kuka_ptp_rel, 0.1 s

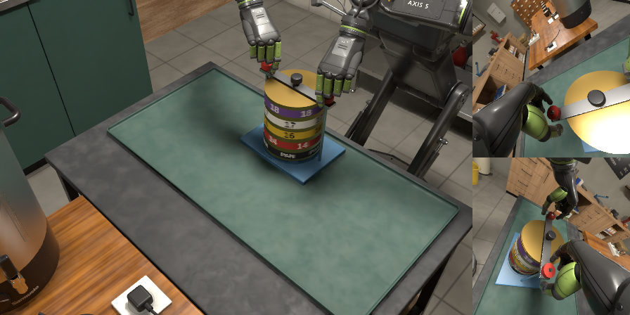R joints 103 38 -90 88 113 -64 -23, 514 -83 231, 0 -1 -100, 32 95 -1, 28, tips 15 17 124, 15 77 125, 6 43 74, -10 40 65, -22 40 58. L joints 111 33 -96 107 71 -87 87, 513 105 231, 0 -1 -100, -97 -23 0, 28, tips 15 -17 125, 15 -77 125, 6 -43 73, -10 -40 64, -22 -39 59. Torso joints 407. Camera 1241 614 899, -47 -54 -70, -73 68 -3

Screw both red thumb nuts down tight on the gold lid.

R: PTP_REL {A1 0.11, A2 0.02, A3 0.01, A4 0.05, A5 0.04, A6 -0.05, A7 0.06}
R: GRIP(28.3)
L: PTP_REL {A1 0.07, A2 -0.01, A3 0.12, A4 0.31, A5 0.09, A6 -0.22, A7 0.27}
L: GRIP(28.3)
L: SET_ring({ring_x 0.0, ring_y 0.0, ring_z 1.3})
